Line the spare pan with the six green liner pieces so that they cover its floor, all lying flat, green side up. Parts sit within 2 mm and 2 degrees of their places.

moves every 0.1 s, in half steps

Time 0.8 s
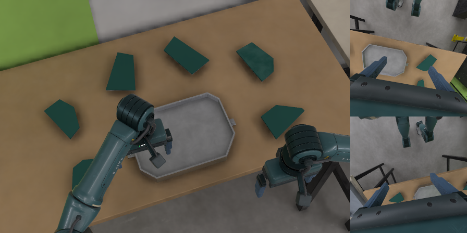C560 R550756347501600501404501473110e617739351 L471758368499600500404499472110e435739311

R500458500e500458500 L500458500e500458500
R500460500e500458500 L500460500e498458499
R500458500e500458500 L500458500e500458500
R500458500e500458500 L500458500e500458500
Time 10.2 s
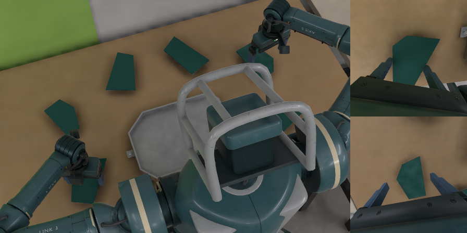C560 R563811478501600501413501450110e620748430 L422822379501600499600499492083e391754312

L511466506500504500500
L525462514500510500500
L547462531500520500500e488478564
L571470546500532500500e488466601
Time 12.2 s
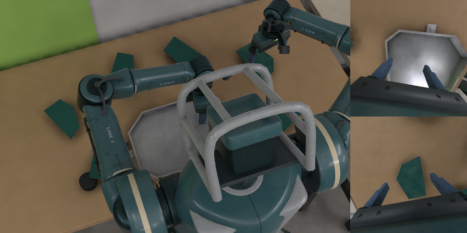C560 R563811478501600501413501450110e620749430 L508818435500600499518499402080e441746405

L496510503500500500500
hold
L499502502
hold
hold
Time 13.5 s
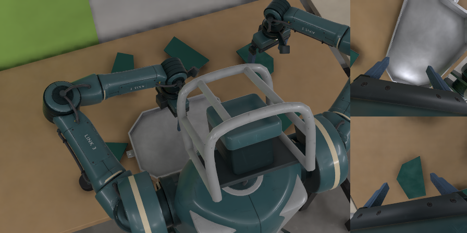C560 R563811478500600501413501450110e620749430 L483808424495600496555499416098e421737392

L375498436491438509500
L374500435492438507500
L374502435490438506500e419502394
L374508438490440506500e430506391
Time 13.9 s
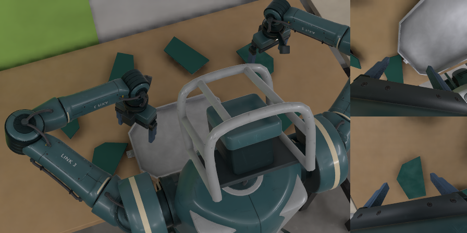C560 R563811478500600501413501450110e620749430 L457808410494599487585498448098e402737373

L388510447490446506500
L409514459491454504500
L437518474492468502500
L465520485495482502500
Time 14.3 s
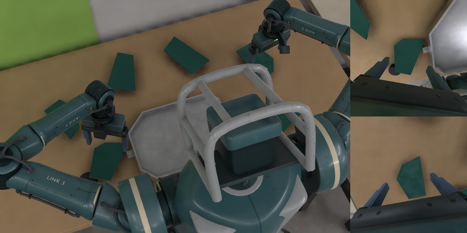C560 R563811478500600501413501450110e620749430 L438811401498598480598498479098e393740355

L485518494
L495514497
L500508500
L500506500
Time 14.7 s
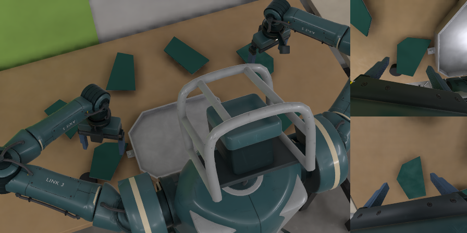C560 R564811478501600501413501450110e620749430 L436813400498598479598498482098e393742354

hold
hold
hold
L500506496502500501500
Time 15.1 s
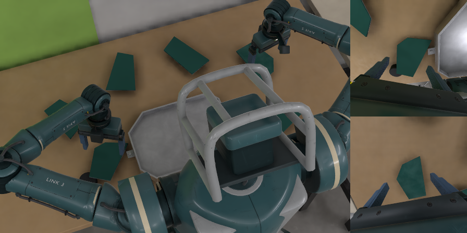C560 R564811478501600501413501450110e620749430 L436814400498598479598498481098e393742355

L500514488
L499526481501500503500
L498534478501502503500
L498538483
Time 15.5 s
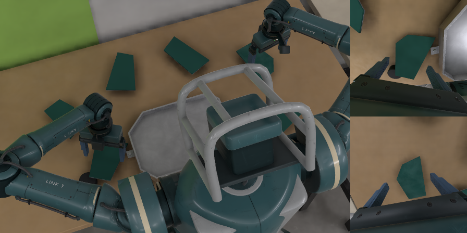C560 R563811478500600501413501450110e620749430 L436820397496598480598500481098e392744353

L499534493
L501526498
L500520500
L500512500
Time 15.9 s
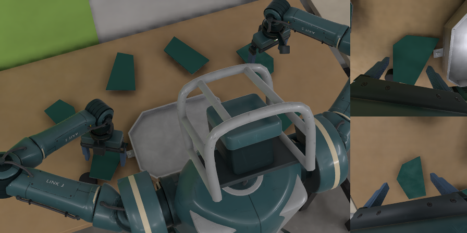C560 R564811478501600501413501450110e620749430 L436825396496598480598500481098e392746354

L500508500
hold
hold
hold
L500500500500500500482
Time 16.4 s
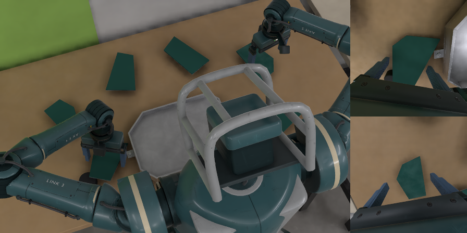C560 R563811478501600501413501450110e620749430 L436826396496598480598500481098e392747354

hold
hold
hold
hold
hold
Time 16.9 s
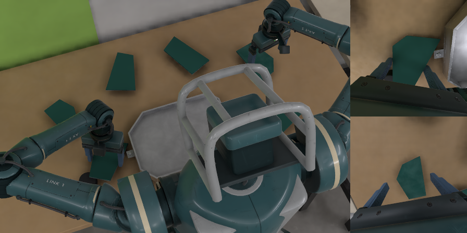C560 R564811478501600501413501450110e620749430 L436826396496598480598500481084e392747354

L499488502500500500495e502488501
L499476502
L499460502
L502448501500502500500
